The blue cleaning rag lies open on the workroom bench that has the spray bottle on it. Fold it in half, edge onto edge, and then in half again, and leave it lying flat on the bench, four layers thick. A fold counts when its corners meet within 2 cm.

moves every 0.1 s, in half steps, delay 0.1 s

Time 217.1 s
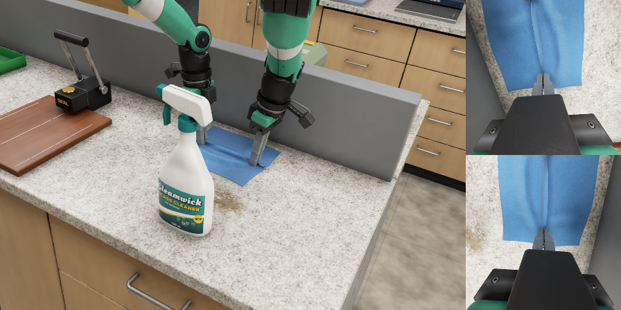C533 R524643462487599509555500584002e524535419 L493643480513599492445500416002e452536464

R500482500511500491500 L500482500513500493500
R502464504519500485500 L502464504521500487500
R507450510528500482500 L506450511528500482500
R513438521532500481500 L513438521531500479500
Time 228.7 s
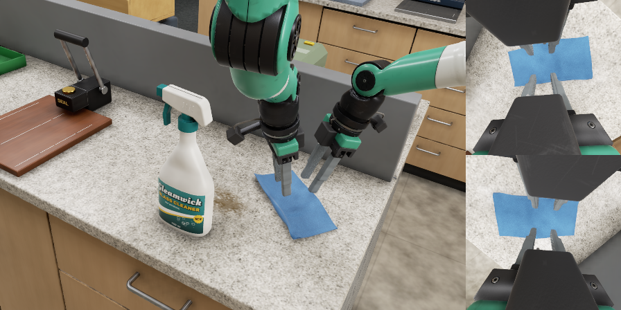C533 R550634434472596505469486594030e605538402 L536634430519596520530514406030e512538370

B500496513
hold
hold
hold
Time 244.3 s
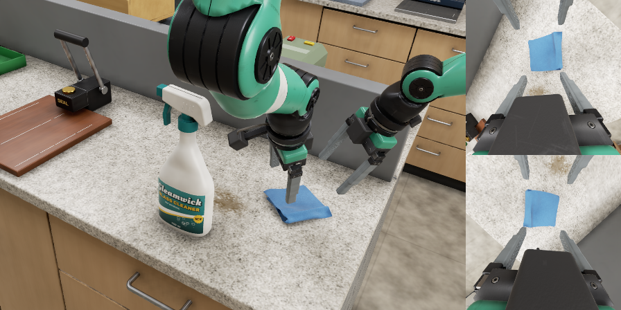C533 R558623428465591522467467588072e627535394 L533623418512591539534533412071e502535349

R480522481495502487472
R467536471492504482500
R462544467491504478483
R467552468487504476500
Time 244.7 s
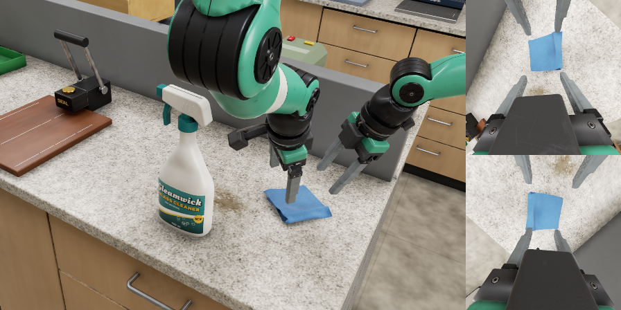C533 R555627425471594520466470589044e623536398 L533623418511591539534533412071e502535349

R474554475484502476500
R485548483484502479500 L500500500
R490538490485502483500
R496522496
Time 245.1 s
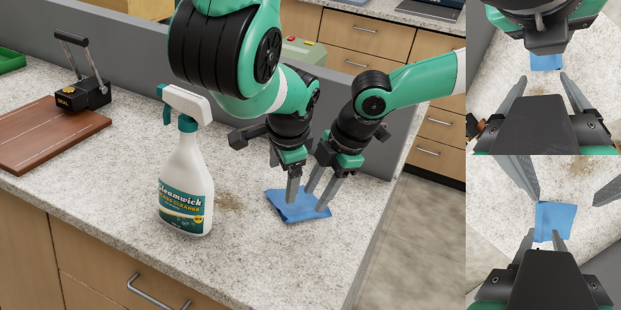C533 R550636421484598513464482592036e607538403 L533623418511591539533533412071e502535349

R499510499496500496497
R501502499
hold
hold
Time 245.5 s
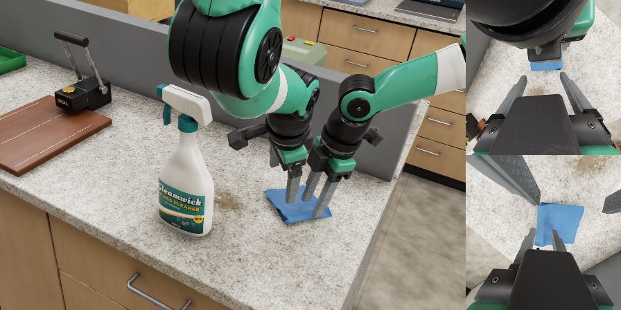C533 R550639420489599509464488593033e602538404 L533623418512591539534533412071e502535349

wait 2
R500508500496500499500
R500516500494500497500
R499520501494500497500
R500518500496500499500
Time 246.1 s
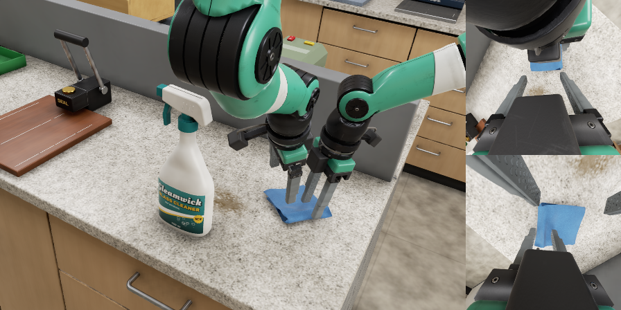C533 R550640420489599507464489593033e600538404 L533623418512591539534533412071e502535349

R500514500
R501512501
R500506500
hold
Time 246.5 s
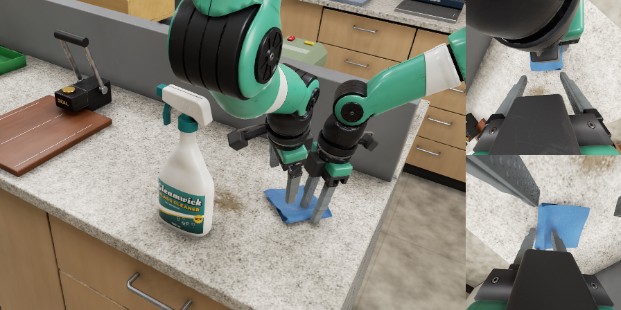C533 R550643420490599505464491593033e597537405 L533623418511591539534533412071e502535349

hold
hold
hold
R500500500500500500494
hold
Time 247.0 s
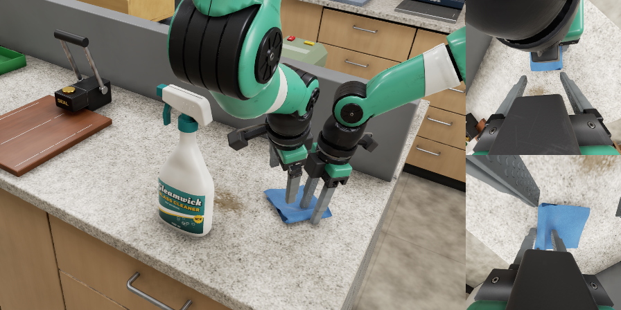C533 R550643420490599505464491593033e597537406 L533623418512591539534533412071e502535349

hold
hold
R500500500500500500493
hold
hold
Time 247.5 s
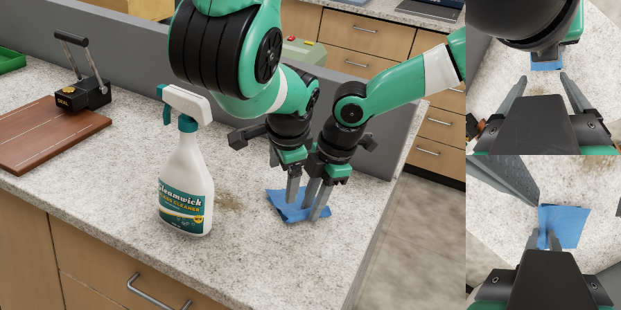C533 R550643420490599505464491593020e597537406 L533623418512591539534533412071e502535349

hold
R500500500500500500494
hold
hold
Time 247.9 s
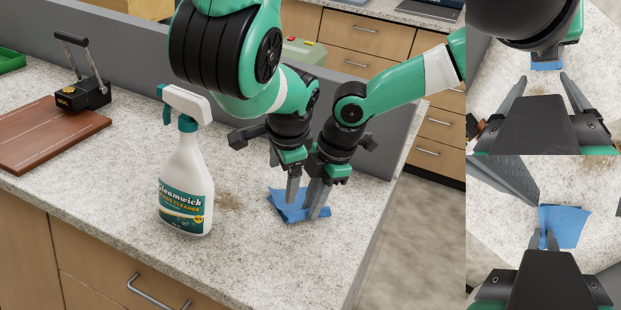C533 R550643420490599505464491593014e597537406 L533623418512591539534533412071e502535349

hold
R500500500500500500495
hold
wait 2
R500500500500500500495
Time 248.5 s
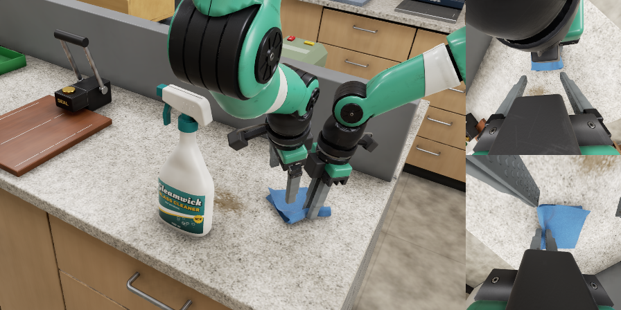C533 R550643420490599505464491593009e597537406 L533623418512591539534533412071e502535349

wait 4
R503502500
hold
hold
R504500498511500503500
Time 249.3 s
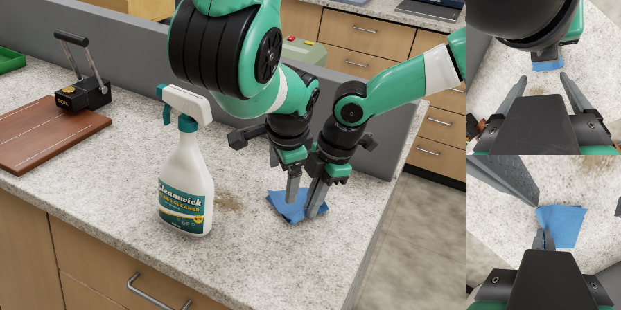C533 R549643420489599505464491593004e597537405 L533623418512591539534533412071e502535349

R504496498521500506500
R505492494534500510500
R505490494539500514500
R501492493542500517500
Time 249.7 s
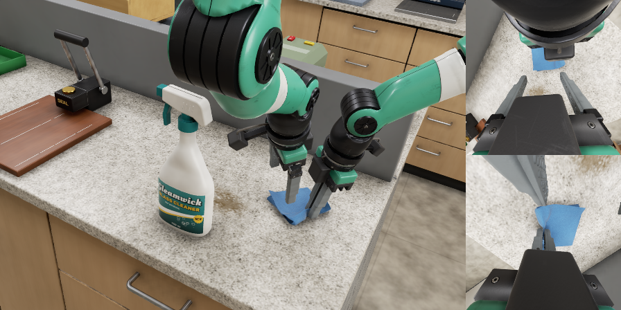C533 R550642420486597519465477591004e600538404 L533623418512591539533533412071e502535349

R501496493539498517500
R501502493536500515500
R501504493531500513510
R501502493516500507509
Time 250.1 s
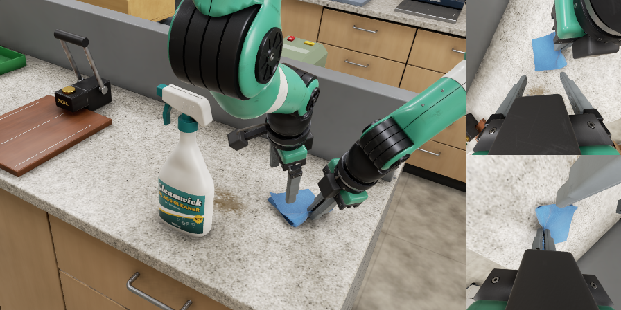C533 R551641418477588541467454582004e601538402 L533623418512591539534533412071e502535349

R503498489499500501514
R507496484483502495500
R508496480476500491513
R511500474471500489500
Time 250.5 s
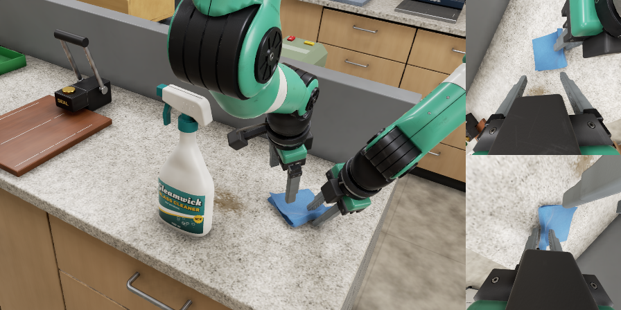C533 R551641417477588541468453582027e600538401 L533623418512591539533533412071e502535349

R511502474470500488504
R509506476469500487500
R506506479466500487500
R507506481466500487500
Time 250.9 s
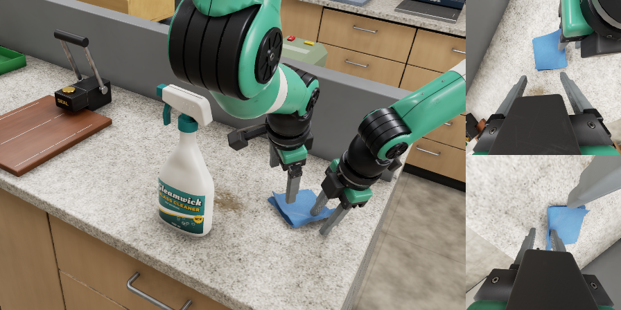C533 R553642412484596524465472589032e605538403 L533623418512591539534533412071e502535349

R504504484469500490500
R504504487477500492500
R503504491486500495503
R501502496493500496500
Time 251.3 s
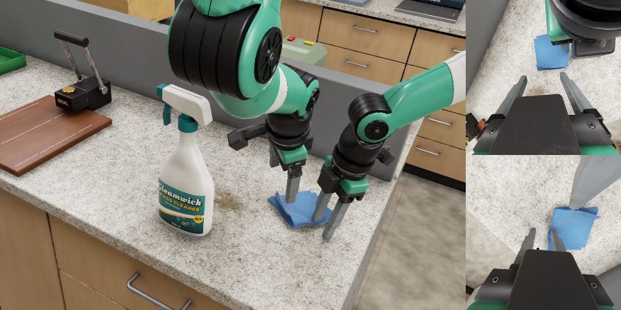C533 R554642410489599507464490593032e604538403 L533623418512591539534533412071e502535349

hold
hold
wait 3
R501484501506500505500
R502466507510500510514
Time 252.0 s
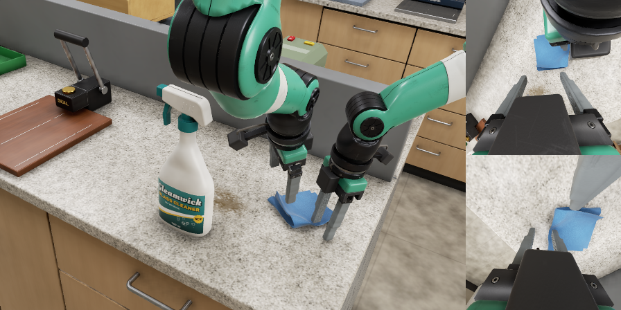C533 R554643409491599505464492593035e603538403 L533623418512591539534533412071e502535349

R506450522515498517500
R507446539515498519527
R507458559510498518500
R505476571506498514508
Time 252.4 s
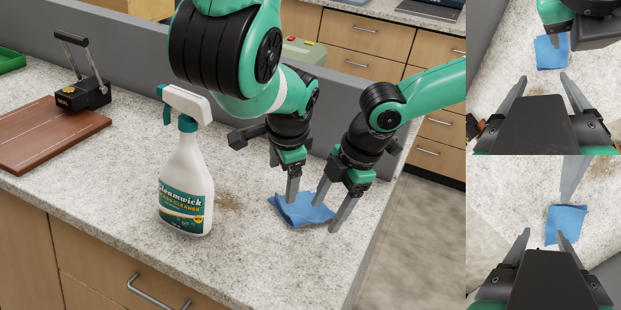C533 R555635412483598511464483592062e613538402 L533623418512591539533533412071e502535349

R503490572502498510500
R503496564502498507500
R503498541502500504500
R502500521
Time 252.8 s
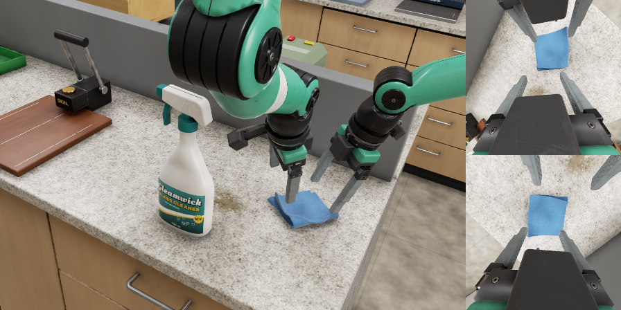C533 R555632425476596513464479591070e616537399 L533623418512591539534533412071e502535349

hold
hold
hold
R500508500497500497500 L507512504496500502497
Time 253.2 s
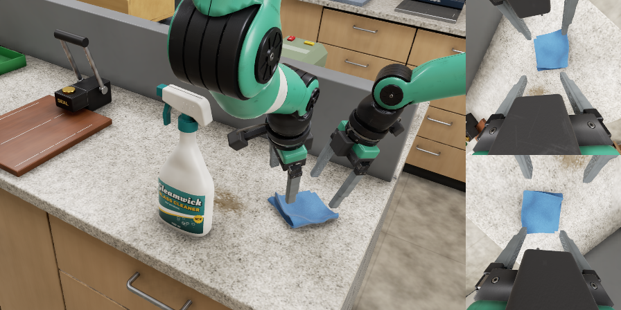C533 R556632426475596513465478591070e616537399 L533623418512591539534533412071e502535349

R500514500493500493500 L514526511490498502494
R500520500488500492500 L522536515483498503500
R499522499487500490500 L523540516479496502500
R501526499486502492500 L522544515477496501500
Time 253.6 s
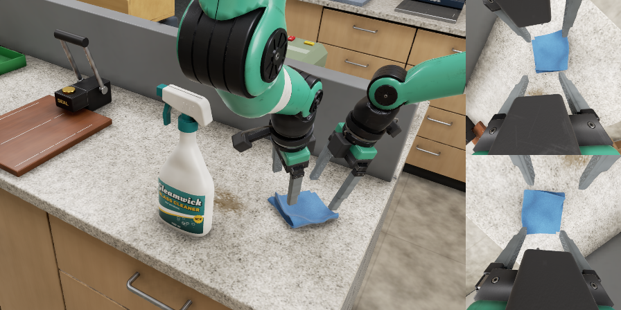C533 R556634426478597510464482592070e613538400 L535627420510593535534530411065e504536354

R500526500486500492500 L519548512476496499500
R501526499486500492500 L513548507473498499500
R500524497487500493500 L507544501473500497497
R501520499489500495500 L499540499474500495500
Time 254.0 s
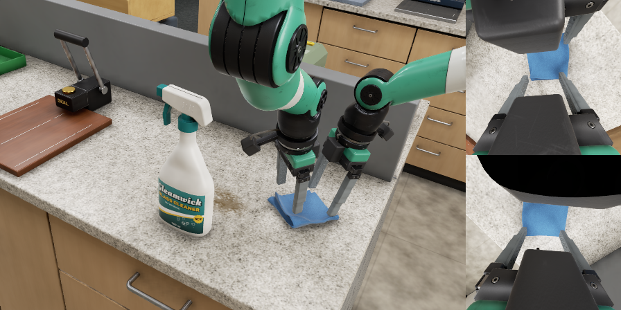C533 R556639426483598502464492593070e607538403 L539635422509597521536517408065e511538365

R500516500490500496500 L494534495480500495500
R499514501 L494528495486500495500
R500512500494500497500 L496522496490500496500
R500508500 L497514497
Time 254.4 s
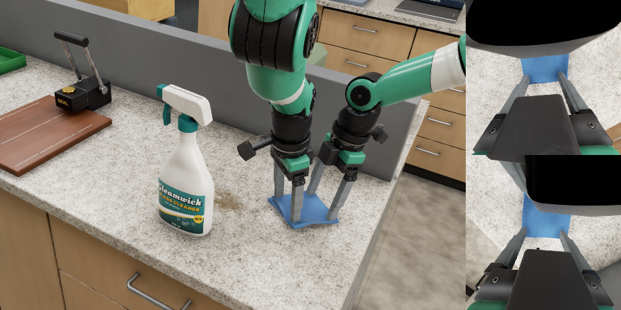C533 R556642426485599496464498593070e601538406 L538641421512599509536504407062e515538375

L499506499496500499500
hold
hold
R501502499
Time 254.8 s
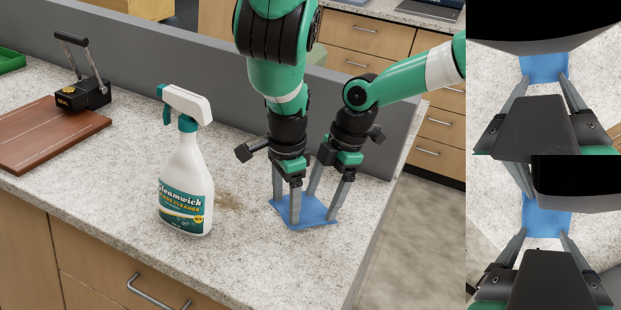C533 R556643426486599494464500593070e600538407 L538643421514599506536500407062e516537378

L500502497
R501494499504500501500 L500494497503500503500
R503486497510500504500 L500484494509498505503
R503476497516500507500 L498474493516500507500
R504470498519500509500 L497468494520500505505
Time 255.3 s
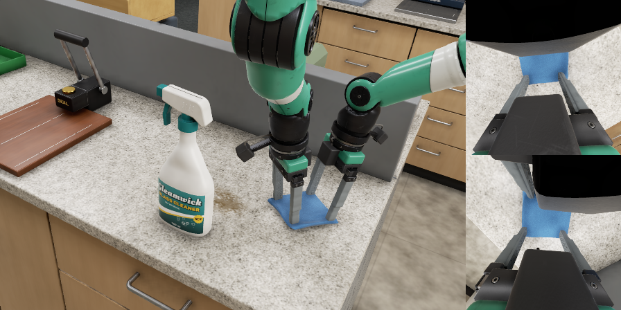C533 R556641426485599498464497593070e602538406 L538641421512599509536504407064e515538376

R506462500522500512500 L494462495526500505500
R507456498523500516500 L495454490530500503503
R513448495525498521500 L492448482531502502500
R515444493522498521503 L492444476528502499500
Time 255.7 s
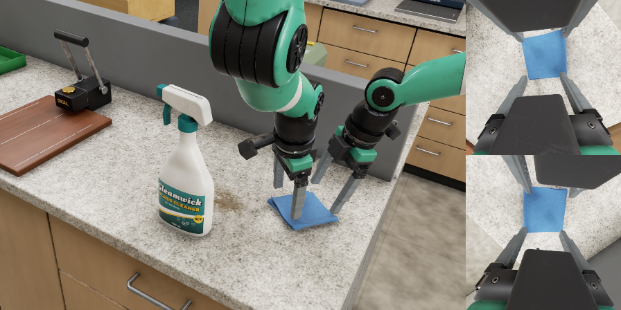C533 R557635426478597510464482592070e613538400 L537634419509597523536519408070e510538364

R517442494519496521500 L489444476525502496500
R514448494515498517500 L492450479520502497500
R508464497 L494466486514502497500
L497484494507502498503
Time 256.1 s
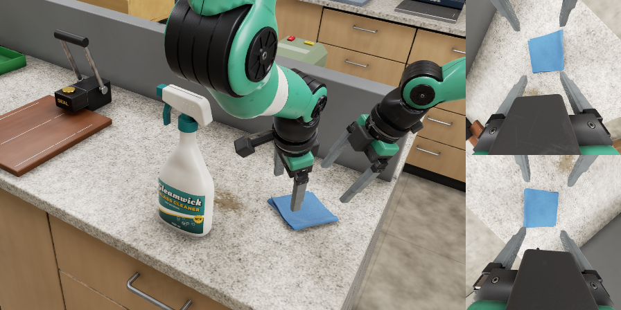C533 R560625424467592520466469589073e627535395 L536625415511592536535531411070e501535351

R501496501501500501500
hold
hold
hold
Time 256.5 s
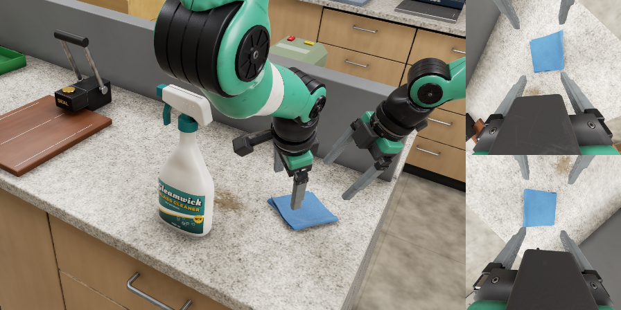C533 R560624424466592521466467588073e630534395 L535624415512592538534533412073e499534349

hold
hold
hold
hold
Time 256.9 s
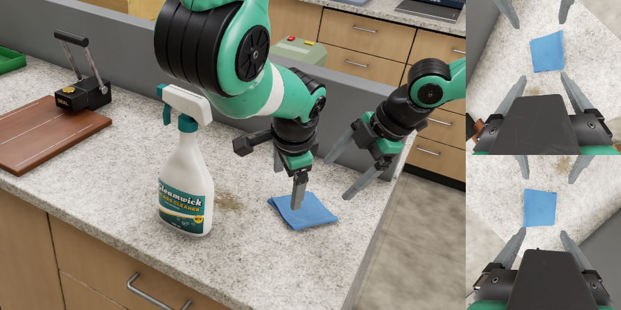C533 R560624424466592521466467588073e630534395 L535624415512592538534533412073e499534349

hold
hold
hold
hold
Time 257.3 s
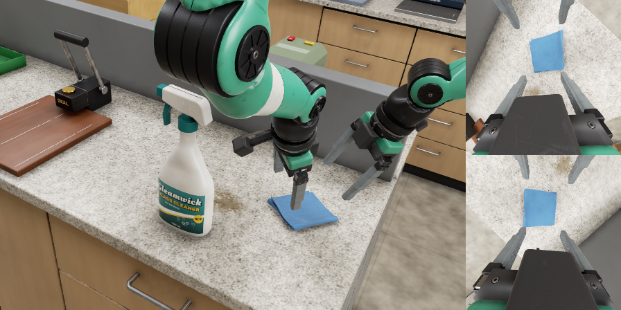C533 R560624424466592521466467588073e630534395 L535624415512592538534533412073e499534349

done
